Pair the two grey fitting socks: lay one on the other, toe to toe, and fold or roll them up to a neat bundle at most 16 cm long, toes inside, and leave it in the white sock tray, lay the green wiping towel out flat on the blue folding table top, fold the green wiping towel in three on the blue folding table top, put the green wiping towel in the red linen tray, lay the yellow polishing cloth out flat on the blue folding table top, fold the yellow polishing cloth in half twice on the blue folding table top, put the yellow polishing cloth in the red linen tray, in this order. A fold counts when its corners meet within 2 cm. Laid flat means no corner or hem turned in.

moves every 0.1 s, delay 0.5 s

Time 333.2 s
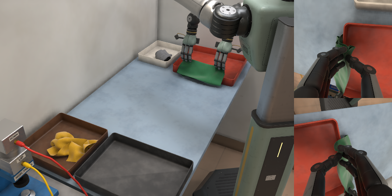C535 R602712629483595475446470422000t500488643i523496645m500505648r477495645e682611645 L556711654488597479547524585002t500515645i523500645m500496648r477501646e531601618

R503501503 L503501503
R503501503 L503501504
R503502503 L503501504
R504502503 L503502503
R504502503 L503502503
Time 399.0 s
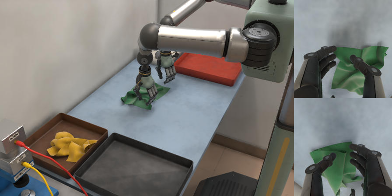C535 R522721613500600501572501431035t500473645i523525647m500525647r477525647e577611643 L494725565499600499412500548035t500527645i523475646m500474646r477475646e504614504

R501504500
hold
hold
R501501500 L501500499
R501502500 L501502499
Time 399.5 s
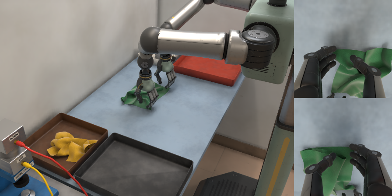C535 R521729613500600500584501446035t500473645i523525647m500525647r477525647e576614641 L495729565500600500412500548035t500527645i523475646m500474646r477475646e504617504

R501504500 L501504500
R500505500 L501504500
R500504500 L501503499
R501502500 L501502499
hold
L501499499
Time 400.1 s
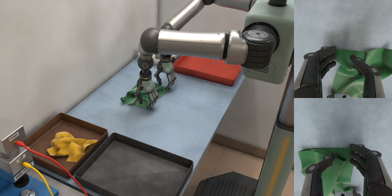C535 R522730613499600501584501446035t500473645i523525647m500525647r477525647e576615641 L495730565500600500412500548035t500527645i523475646m500474646r477475646e504618504

hold
hold
hold
R500500499 L501500499
R500501499 L501501499
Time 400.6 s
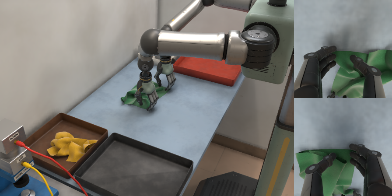C535 R522732614499600501584501446035t500473645i523525647m500525647r477525647e576617641 L495731565500600500412500548035t500527645i523475646m500474646r477475646e504619504

R501502499 L501502499
R501502500 L501502500
R501502500 L501502500
L501502500
hold
Rt500499500 L500501499
hold
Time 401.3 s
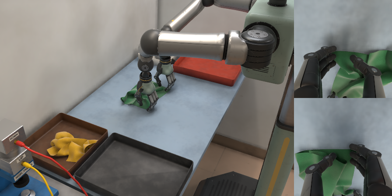C535 R521733613499600501584501446034t500473645i523525647m500525647r477525647e576617641 L495732565499600500412500548035t500527645i523475646m500474646r477475646e504619505

hold
Lm500501501
hold
L501502499
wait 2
L500501499
Rm500500499 Lm500500501
R502502500
Rt500498501
hold
Rm500500501
Rt500503500i500496500m500498501r500496500 Lt500497500i500502500m500504500r500503500
Rt500505500i500495500m500496501r500495500 Lt500495500i500504500m500506500r500504500
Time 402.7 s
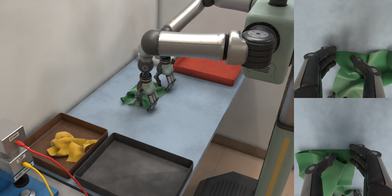C535 R521733614499600501584501446034t500473645i523525647m500525646r477525647e576617641 L495733565500600499412500548035t500527645i523475646m500475647r477475646e504620505

Ri500495500m500495500r500495500
R501502499t500505500i500495500m500495500r500495500 Lt500495500i500504500m500505500r500504500
Rt500505500i500495500m500495500r500495500 Lt500496500i500504500m500505500r500504500
Rt500505500i500495500m500495500r500495500 L500502499t500496500r500504500
Rt500505500i500495500m500495500r500495500 Lt500496500i500504500m500504500r500504500
Rt500505500i500495500m500495500r500495500 Lt500496500i500504500m500504500r500504500
Rt500504500i500495500m500495500r500495500 L501502499t500495500r500504500
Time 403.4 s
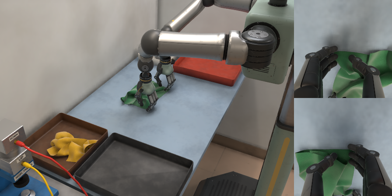C535 R521733613499600501584501446025t500478645i523519647m500520646r477520647e576617641 L495733565500600499412500548024t500522645i523479646m500481646r477479646e504620505

Rt500504500i500494500m500495500r500495500 Li500504500m500504500r500504500
R502502500t500504500i500494500m500495500r500495500 Lt500495500i500504500m500504500r500504500
Rt500504500i500494500m500495500r500495500 Lt500495500r500504500
Rt500504500i500494499m500495500r500495500 L501502499t500495500i500504500m500505500r500504500
Rt500504500i500494499m500495500r500495500 Lt500495500i500504500m500504500r500504500
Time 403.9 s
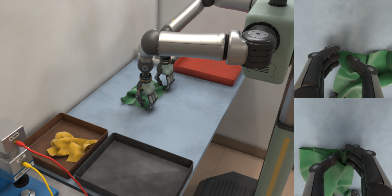C535 R521733613499600501584501446012t500483645i523512647m500513646r477513646e576617641 L495733565499600500412500548016t500518645i523484646m500485646r477485646e504620505

Rt500504500i500495499m500496500r500495500 Lt500495500m500504500r500505500
Ri500496500m500495500r500495500 Lt500495500i500504500m500504500r500505500
Rt500499500m500495500r500495500 Lt500495500i500504501m500504501r500505500
Rt500501500i500501501m500499500r500499500 Lt500494499i500504500m500504500r500506499
Rt500505498i500499499m500497498r500499499 Lt500498499i500505500m500505500r500507499
